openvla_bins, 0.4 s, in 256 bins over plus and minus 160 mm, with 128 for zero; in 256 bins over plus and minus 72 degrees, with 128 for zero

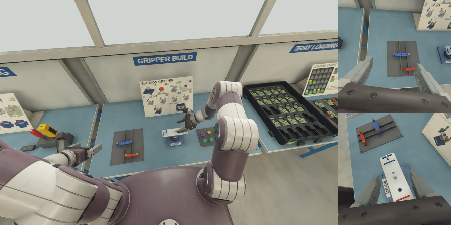R 64 94 848, -70 41 58, 7 -78 63, 68. L -387 164 610, 2 -8 100, 100 5 -2, 94. Base. Camera 893, 0 -60 -80

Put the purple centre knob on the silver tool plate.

139 125 131 125 147 148 184 128 128 128 128 128 128 255 128 128 128
